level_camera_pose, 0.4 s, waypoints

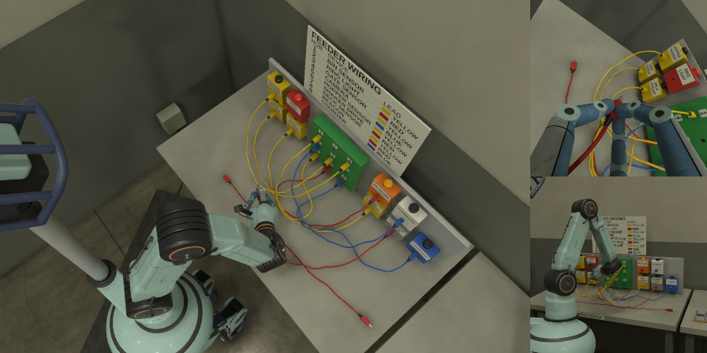R -76 1170 450, -14 44 89, 92 -26 28, 6, tips 0 -15 145, 4 2 141, -12 7 145. Base. Camera 1343, -5 92 40, 100 5 0
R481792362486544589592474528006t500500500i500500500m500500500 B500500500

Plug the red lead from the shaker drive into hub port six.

R497791359509542590598480499000t499517490i493496495m516482486
